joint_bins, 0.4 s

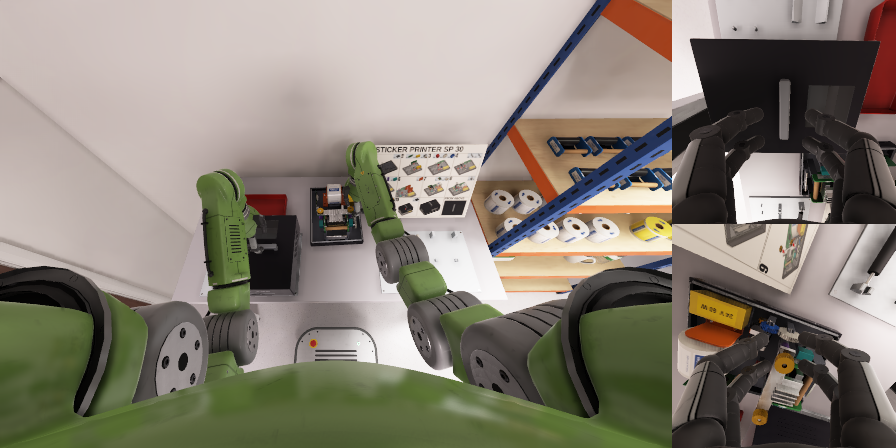R joints -14 19 33 49 136 125 -55, 584 -71 118, 1 0 -100, -90 -43 -1, 32, tips 18 -24 146, 18 24 146, -18 24 147, -18 -24 147. L joints 10 -37 81 69 120 148 -69, 413 254 183, 0 0 -100, 100 0 0, 46, tips 18 31 147, 18 -31 146, -18 -31 147, -18 31 146. Torso joints 846. Base. Head 0 60. Camera 100 1 826, 50 0 -87, 0 -100 0

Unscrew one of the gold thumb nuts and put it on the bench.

128 126 125 137 124 135 183 64 128 128 128 128 128 128 128 128 128 128 128 128 128 128 128 128 128 128 128 94 128 128 128 128 128 128 128 128 128 128 128 128 128 128 128 128 128 128
